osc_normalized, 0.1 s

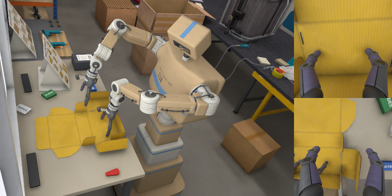R 514 -178 920, 24 3 -97, -9 -99 -5, 126, tips 0 -71 147, 0 72 147. L 427 -12 817, 21 -2 -98, -8 -100 0, 121, tips 0 68 146, 0 -69 146. Base. Camera 862 961 1942, -44 -64 -62, -89 41 21

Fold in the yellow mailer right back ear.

[0.002, 0.002, -0.002, 0.000, 0.000, 0.000, -1.00, 0.000, 0.017, 0.000, 0.000, -0.017, 0.001, 0.000, 0.000, 0.000, 0.000, 0.000, 0.000, -0.68, 0.000, 0.000, 0.000, 0.000, 0.000, 0.000, 0.000, 0.000, 0.000]
